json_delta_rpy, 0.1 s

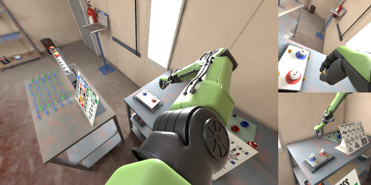R 316 -656 1011, -1 1 -100, 90 -44 -1, 3, tips 15 38 124, 24 56 125, 6 55 125, -10 42 58. Base. Head -52 50. Camera 97 -62 1667, 39 -51 -77, -79 -61 0

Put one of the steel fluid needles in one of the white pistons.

{"arm": {"position": {"x": 5.3, "y": 12.0, "z": -0.5}, "rotation": {"roll": -0.1, "pitch": 0.0, "yaw": 2.5}, "grip": 0.00, "thumb": {"thumb_x": -2.1, "thumb_y": 0.4, "thumb_z": 0.7}, "index": {"index_x": 0.9, "index_y": 0.4, "index_z": 0.6}}}
